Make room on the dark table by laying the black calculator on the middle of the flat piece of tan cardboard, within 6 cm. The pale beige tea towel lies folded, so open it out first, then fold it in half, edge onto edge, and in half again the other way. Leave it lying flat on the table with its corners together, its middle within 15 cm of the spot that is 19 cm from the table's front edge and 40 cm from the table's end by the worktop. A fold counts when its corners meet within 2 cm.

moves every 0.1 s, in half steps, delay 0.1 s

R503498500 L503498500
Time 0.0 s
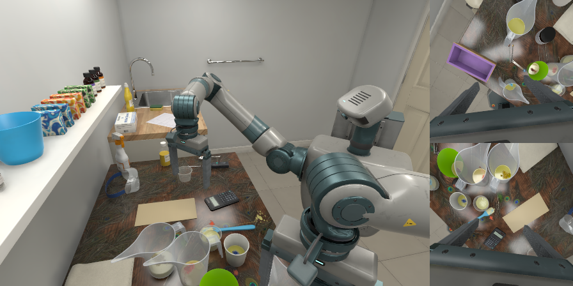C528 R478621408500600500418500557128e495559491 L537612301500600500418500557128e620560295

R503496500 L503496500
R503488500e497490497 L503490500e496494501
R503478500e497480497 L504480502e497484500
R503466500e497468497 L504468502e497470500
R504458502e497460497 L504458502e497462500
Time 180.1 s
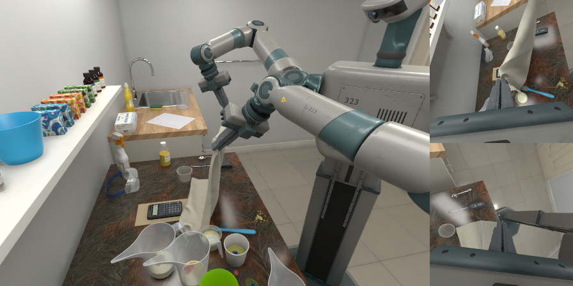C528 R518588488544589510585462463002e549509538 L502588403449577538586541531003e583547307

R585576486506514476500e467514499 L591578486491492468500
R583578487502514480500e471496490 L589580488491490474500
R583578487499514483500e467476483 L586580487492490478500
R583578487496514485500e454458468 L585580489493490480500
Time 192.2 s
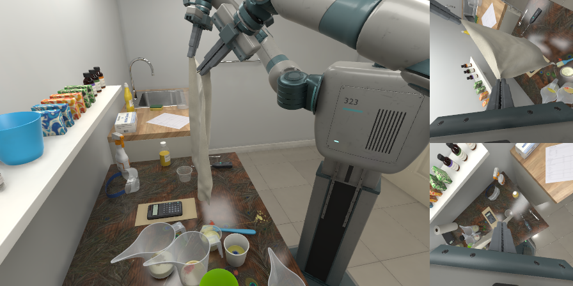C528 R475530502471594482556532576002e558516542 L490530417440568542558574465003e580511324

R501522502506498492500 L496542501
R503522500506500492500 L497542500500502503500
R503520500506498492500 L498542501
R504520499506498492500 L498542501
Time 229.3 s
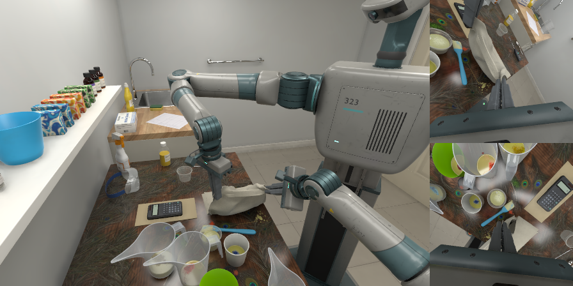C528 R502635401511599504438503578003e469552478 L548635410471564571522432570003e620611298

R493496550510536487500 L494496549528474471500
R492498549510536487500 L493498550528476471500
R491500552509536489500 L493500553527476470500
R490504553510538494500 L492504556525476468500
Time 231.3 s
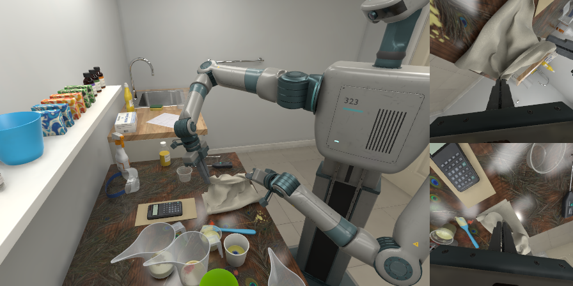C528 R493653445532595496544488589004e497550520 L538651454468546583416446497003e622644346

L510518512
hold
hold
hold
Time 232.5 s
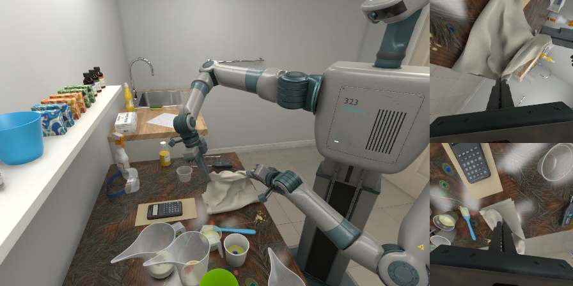C528 R493647443533594494526497597003e498550521 L538646452467544583427432507003e617637335

R507450471484456500500e489502491 L512452474489524543500
R508454469483456499500e486504486 L511458473488524542500
R510462468482458497500e484504484 L511464470487522540500
R509466467482460497500e482506481 L511468470485520541500
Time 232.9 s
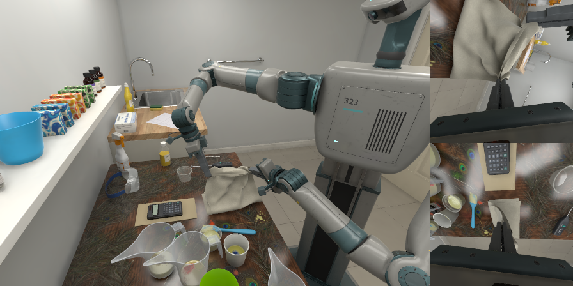C528 R494639440534594494504505600003e497551520 L540639448468542585445418519003e614631326

R510470468482460497500 L511470470485520541500
R509472467482460497500 L510472468485520541500
R511472467482460494500 L510472468485520541500
R510472468482462494500 L508474469485520541500
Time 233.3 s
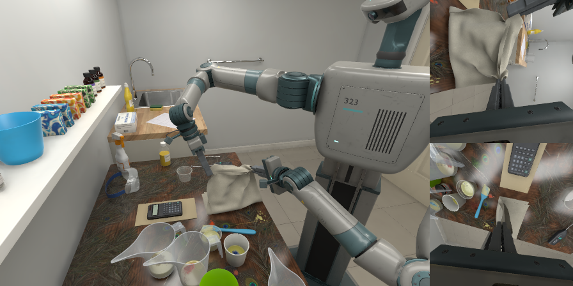C528 R495633433538592493477517596003e494551517 L541633442468541585473410533003e612624318

R510472468482462494500 L508472469485518541500
R510472468482462497500 L510472468485518541500
R510472468482462497500 L510472468485518541500
R511472470482462497500 L510474468485520541500e490442454
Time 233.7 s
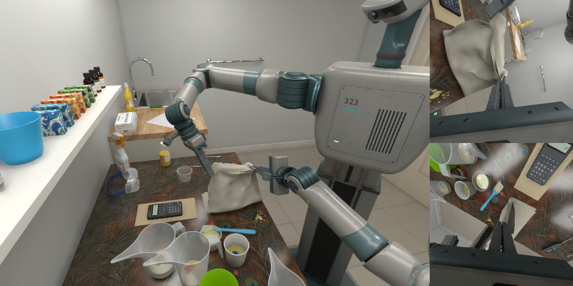C528 R496629427542590492456528585003e490552513 L542629436467541585500410543003e611616310

R508478469480462498500 L510480468484520540500e490440457
R510484468479462500500 L510486468481520540500e490438457
R509496467477464504500 L513494468478520536500
R510504465474466506500 L511502467474520535500
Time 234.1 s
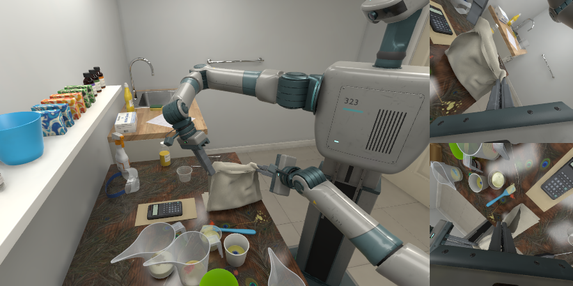C528 R497625422545589492438537569003e487552509 L543625431467541585526418550003e610607302

R510508465474468509500 L511508467473522533500
R510510465472468510500 L511510467473522533500
R509510467472468510500 L513512466473522533500
R510510465472468510500 L512512464473522533500
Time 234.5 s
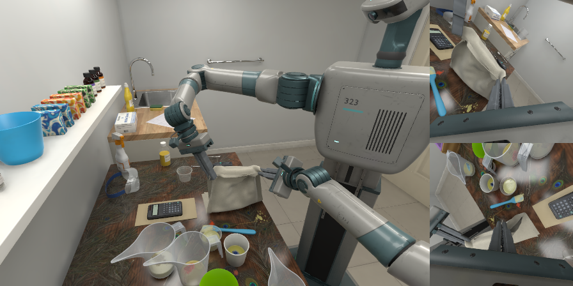C528 R498626417544589488426543552003e485552507 L544626425468547583546432556003e608597296

R510510465472468510500 L512512464473522533500
R510510465472468510500 L510512465473522533500
R510510465473468512500 L511512467473522533500
R509512467473470512500 L511512467473522530500
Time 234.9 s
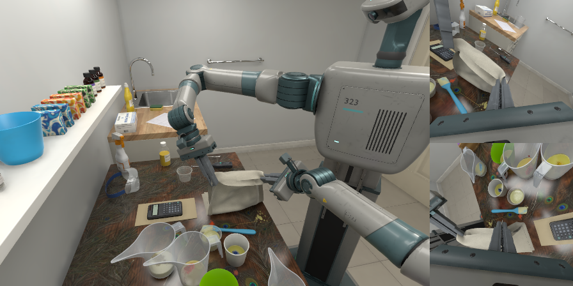C528 R500629410541589481415545526003e484552505 L546628418468554578568455558003e608588291

R507514468473472518500 L513514468472524529500
R505516469471472522500 L511518470471526527500e481428487
R507518471472472526500 L512520471472528526500
R505518469472474526500 L514520473471530524500
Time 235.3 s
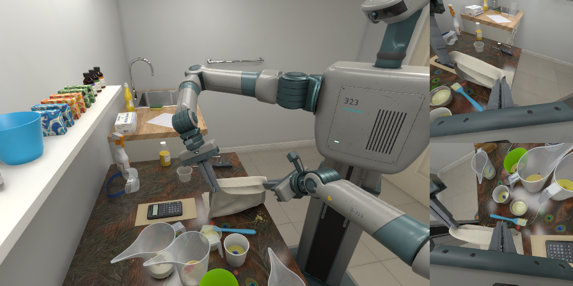C528 R501631404538589474408540503003e483552504 L547631412468560573582478554003e607579289

R505518469472474526500 L514520473471530524500
R504516471472476526500 L514518473472528523500
R502510480480482520500 L513512481480520517500
hold
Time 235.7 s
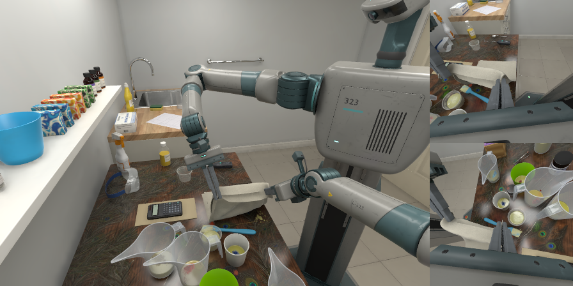C528 R503635399531589466405528485003e483552504 L548634408469567568590498543003e604568288

hold
hold
hold
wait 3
R495502507495500504500 L509514508488502492500
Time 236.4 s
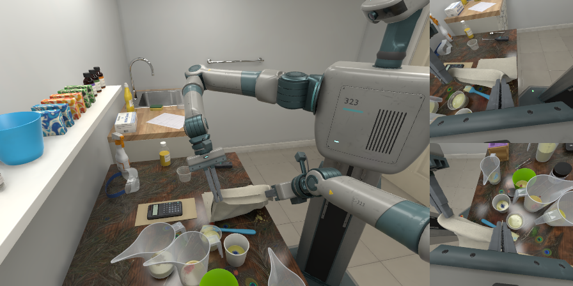C528 R503636397528588462405521478003e483552504 L548636406469570565593506537003e603566288

R495508512493498504500e518506521 L508528509474502485500
R494510518488496502500e526508531 L504536515464502478500
R492508525487496500500 L503536519462502477500
R491502533484492500500 L502530527
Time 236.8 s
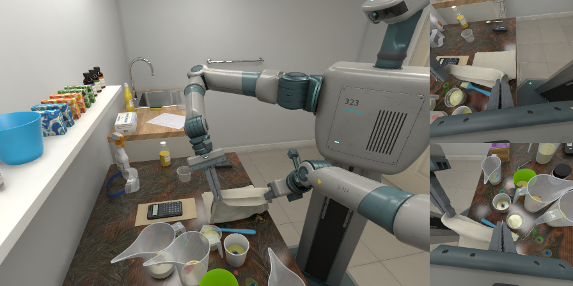C528 R503637399529586458405520476003e485553507 L547640407475580555593504536003e596562293

R493496545483490499500 L501524536491502489500
R493490553483486499500 L501518544505502496500
R492488556483486499500 L500512547509502498500
R492490543487490500500 L504508539507502499500
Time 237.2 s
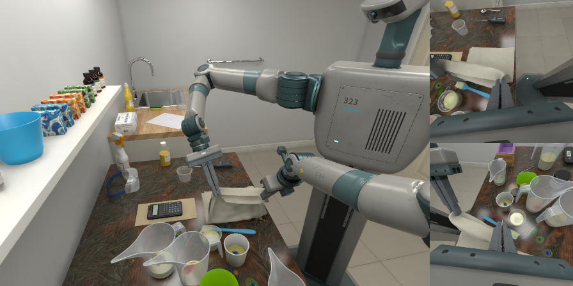C528 R502637407534581452407519468003e493553516 L546644413480584550594502535003e586559303

R492492525493494501500
R494494508 L508500509503500497500
hold
hold
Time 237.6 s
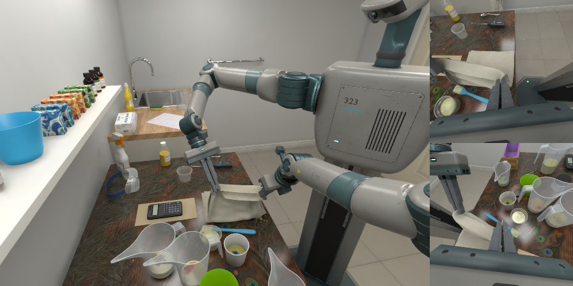C528 R502636411536578450409519463003e499553521 L545645416479583552594501535003e585562305

hold
hold
R493500526492498499500 L503500526506502500500
R492502549483496496500 L499500545514502504500
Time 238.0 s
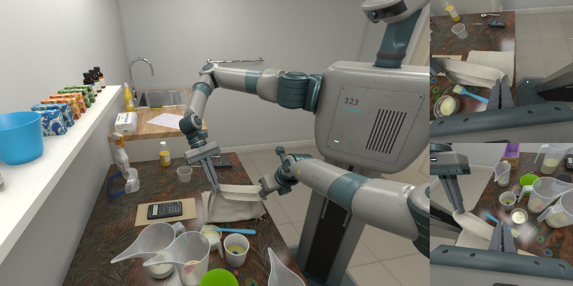C528 R502636411536578450409519463003e499553521 L545645416479583552594501535003e585563305

R491504570475496492500e574526553 L495500562519502505500
R492504575474494493500 L493500566521500506500
R492510572474494493500 L492504565519500505500
R493518569474494493500 L492512565517500504500
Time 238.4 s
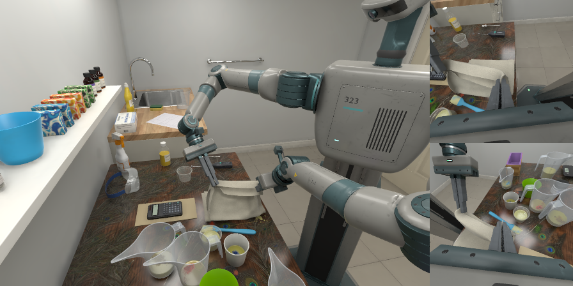C528 R500637420541570442411518459003e509556529 L544645424478577559594501535003e585570307

R492526565473496496500 L491520560513500502500
R492530565473498496500 L491526560510500502500
R493534563473498496500 L491530560507500502500
R495532559475498498500 L492530559505500503500
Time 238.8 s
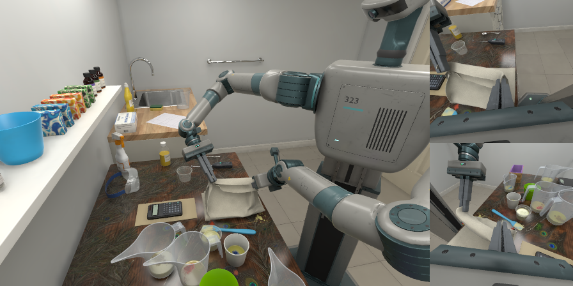C528 R499642433545558432412513453003e519563534 L541649436476571566594500534003e584580312

R497522539482498500500 L495520541
R500510521
L501500504
hold
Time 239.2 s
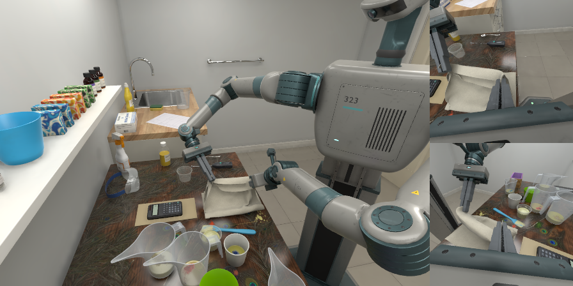C528 R498646440546550426413509452003e525571536 L540653442475570567594500535003e583587318

hold
R503498500
hold
L504500502
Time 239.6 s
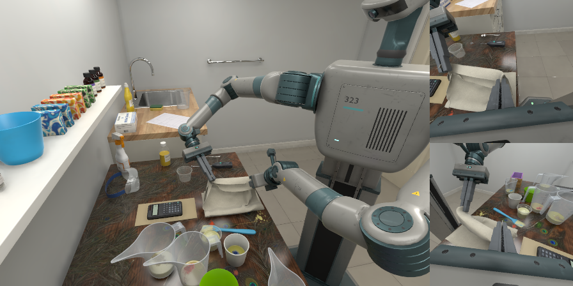C528 R498646440546550427413509451003e525571536 L540653442475570567594500535003e583587318

L504500502501500502500
hold
hold
hold
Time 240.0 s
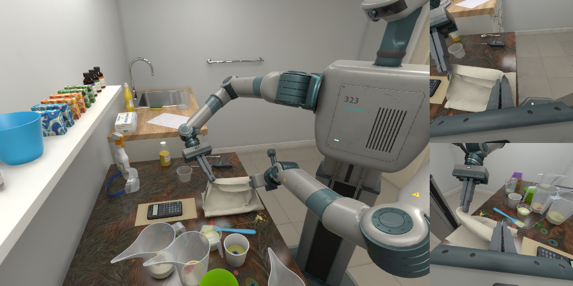C528 R498646440546550427413509452003e525571536 L540653442475569567594500535003e583588318

R506482476507500502500 L508484478495500497500
R508466451515500506500 L514470454489500496500
R512454430522502508500 L517460433485500494500
R514456423524502506500 L519462429485500494500
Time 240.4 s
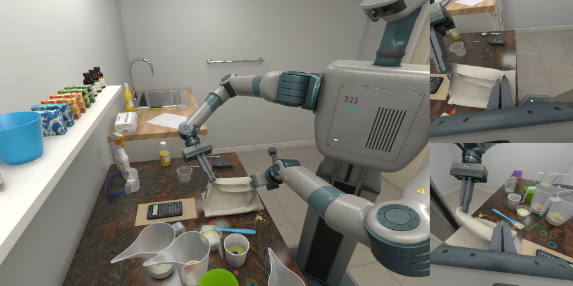C528 R498643435545555430413510452003e523568535 L541650438475572565594500535003e583584316

R517466421522504505500 L519472426484502493500e496414464
R515476419521506506500 L519482426484502493500e502422465
R516488416521508506500 L519492424484502493500e506426466
R514494415519508505500 L521498422484500493500
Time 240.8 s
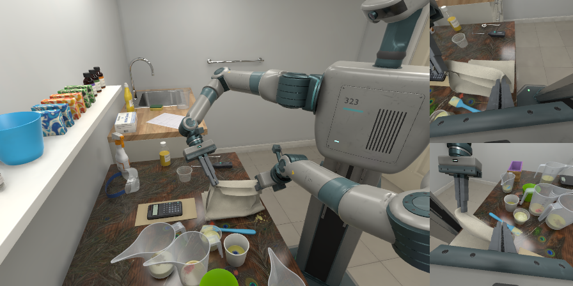C528 R501638421542566437411514456003e513559531 L543646425478579558594500535003e583571309

R517504415517506504500 L521506422485500494500
R515512419511504504500 L519512426486500496500
R515520425508504504500 L519518432487500498500
R513522434507504502500 L516520442489502499500
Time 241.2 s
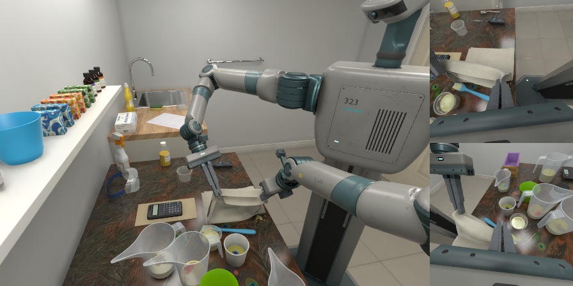C528 R503639406538572442410517461003e498555521 L546647411480584551594501535003e587562303

R507522462504502502500 L511522467492502499500
R500516497498498501500 L505522496494506500500
R493512535494494502500 L499520530498510501500
R491508560490490503500 L495514554500514506500
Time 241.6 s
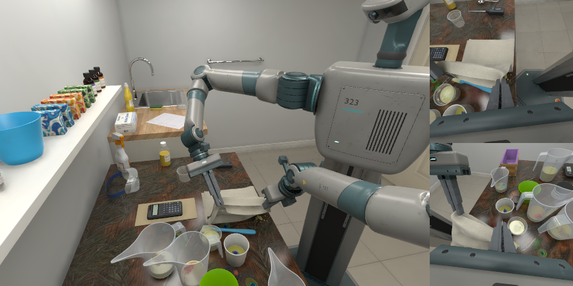C528 R504643400538573443409517461003e490554513 L547651406482586547594502534003e588561301

R488508576487486503500 L493508566502518512500
R486506580484482503500e558518553 L494504570506522516500
R483508579483478504500e553526544 L492504572508526519500e483544533
R482514578484478506500e545526535 L493508569508526519500e490558529
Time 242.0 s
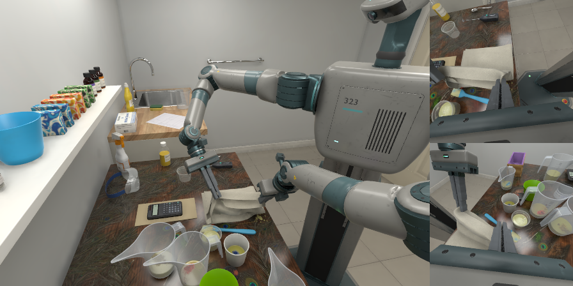C528 R502645412542569441413513453003e498555520 L545653417481584550597508523003e584564307

R481524576487478506500e533524524 L494516570507526520500e496576532
R479532575490478506500 L494526570507526520500e503592534
R481536574490478506500 L496532569505526522500e512608537
R481536568491480508500 L497532565507524520500e512596537
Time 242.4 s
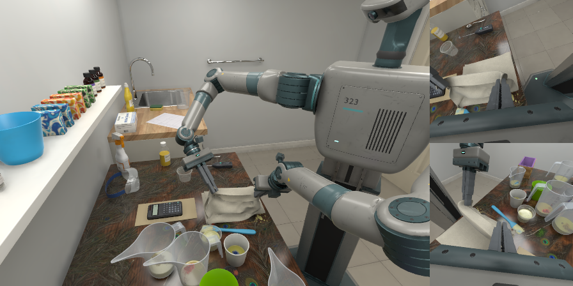C528 R500649425549565442420507441003e505559526 L543656428479580557598519510003e583576312

R486526548492486506500 L502522548504518515500e505560530
Le499524517
R492502509
hold
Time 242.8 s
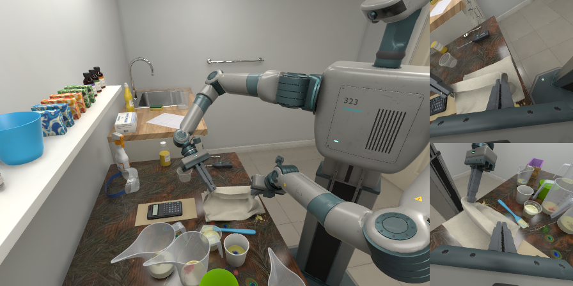C528 R498654433552563443424504435003e506562526 L541660435477577560596527502003e585589317

hold
R491508518502496509500 L507508523507500499500
R488518536505494512500 L501516541512496498510e512554524
R486524543505494512500 L500522550516494497505
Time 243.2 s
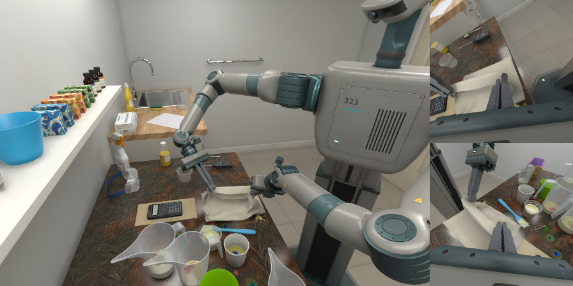C528 R498655434552565445425504434003e506562526 L541661437476576561596527503003e585590317

R487520540503496510500 L502520546516494497507
R496516529502496506500 L498516535513492497500
R497512521504496505500 L499514530512492495504
R495512519504496505500 L500512528512492495500
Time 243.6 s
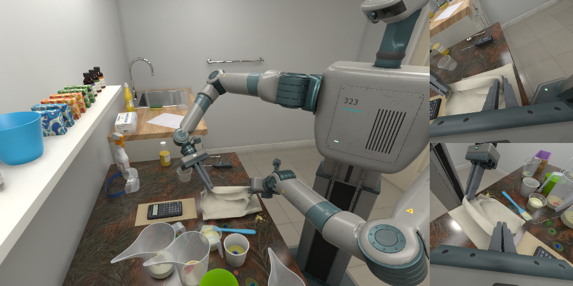C528 R496659440550568447427501432003e507562527 L540664444475571566596525510018e588601321

R494512521504496505500 L501512533513492497500
R491516523504496505500 L501516541516490494500
R488518526504496507500 L503516550518488493500
R486520527504496507500 L501514554518488493500
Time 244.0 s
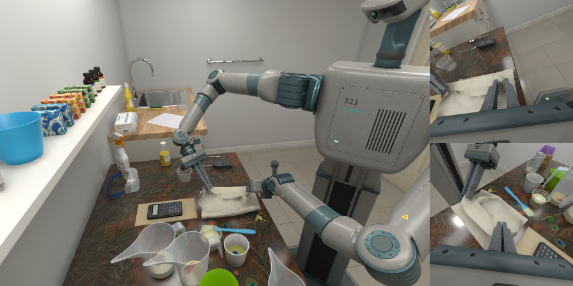C528 R494661444550571450428501430003e507562527 L540667450474566571597520517018e591608325

R488522526504496507500 L501510557517490496500
R488522523504498505500 L499506558517492499500
R488520520504498505500 L500506555516494500500
R490512513 L501502538
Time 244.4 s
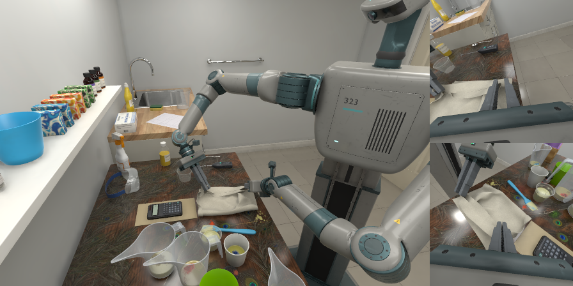C528 R492665448548573452430500429003e506562527 L540669459472560575596516523018e595618332

L501500520506500500500
hold
hold
hold
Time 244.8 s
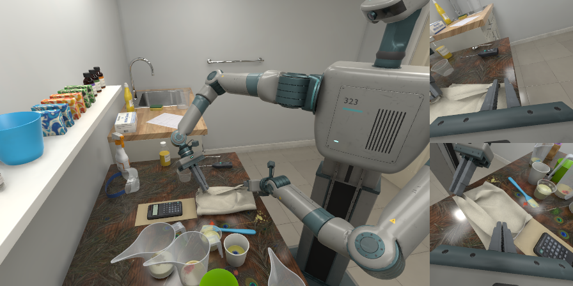C528 R490667449547574453430500429003e506562526 L539669464471556578596514525018e596621335

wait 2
L502506499
L500514500500500500494
L499514498
L498506501500500500490
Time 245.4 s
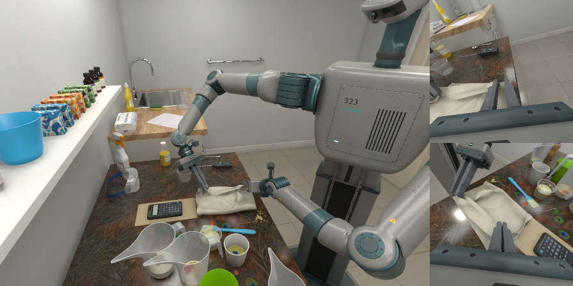C528 R490667449547574453430500429003e506562526 L539671464471556578596514525012e596621335

L497500500
L498498501500498500494
L499498498
L500498500
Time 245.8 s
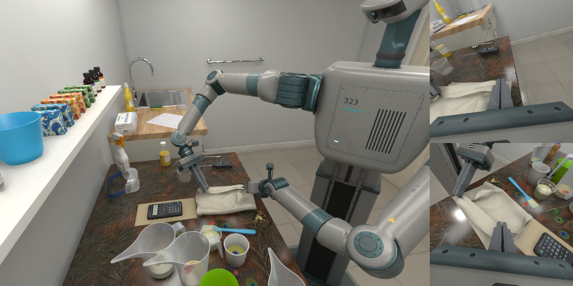C528 R490667449547574453430500429003e506562526 L538672464471556578596514525001e595621336

hold
hold
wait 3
L511494507505500503500
L519490513512500505500
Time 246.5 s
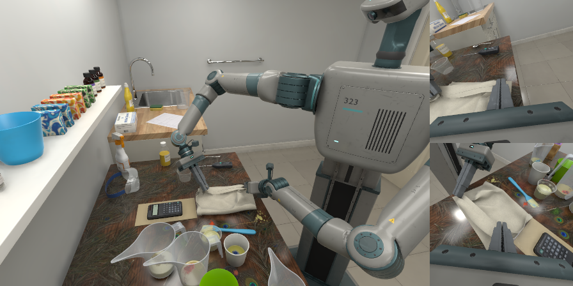C528 R490667449547574453430500429003e506562526 L538672463471556578596514526001e596621336

L524492519512500505500
L525496521
L526498525
L525502523
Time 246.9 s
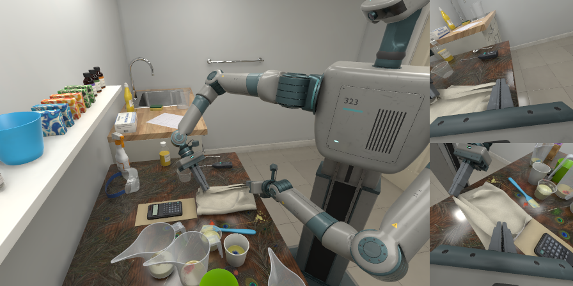C528 R491667449548574453430500429003e506562526 L541671466469550581595515527001e600625336

R497498500 L521502519502502499500
L517500511
hold
hold
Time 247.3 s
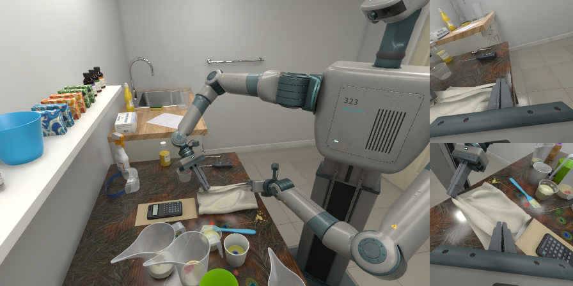C528 R491667450549574454430501429003e506562526 L543671469468550581595516527001e602628338

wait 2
R499482496500506503500 L506478495
R503468495501510502500 L501456483
R508452491503512500500 L500434472
R512444487503514497500 L502424465
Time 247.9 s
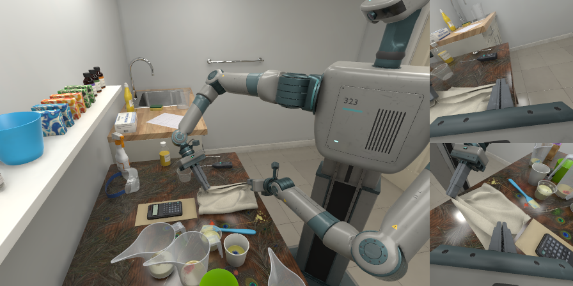C528 R492666450548574453429502430003e507561527 L542669468468550581595516528001e601627337

R516438481505514496500 L505418462503502500500
R516436479505516496500 L506414461
R515436471503516495500 L508416457
R516438466503516495500 L508416451503500500500
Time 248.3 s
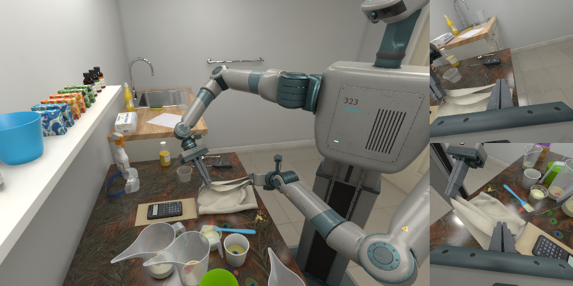C528 R494655447545575451423505437003e512557531 L542655461469549581595515527001e599620329

R515440459505514493500 L513422447
R515442453505514493500 L514424442504500502500
R516442450503514495500 L515428440
R516444447503514495500e496490498 L515430437
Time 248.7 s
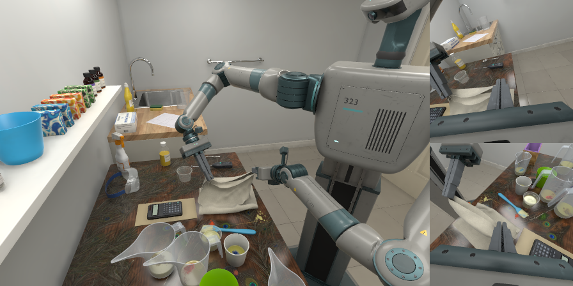C528 R496645440543575449418509444003e514553532 L544641452469548582595515527001e599613319

R516450442503514495500e490498495 L517438433
R517458436503514495500e478498487 L518448425500502500500
R517464431503514495500 L518456419497502500500
R516468426503514495500 L518462416496502498500
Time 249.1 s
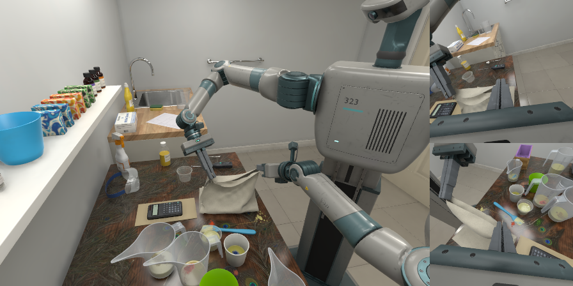C528 R498637430541575448413513452003e512551531 L546630440469548582595515527001e602604307

R518474425503514495500 L520470415
R518482425502512496500 L520480415497500500500
R516492426503510497500 L520496418
R518502428502508499500 L518510422
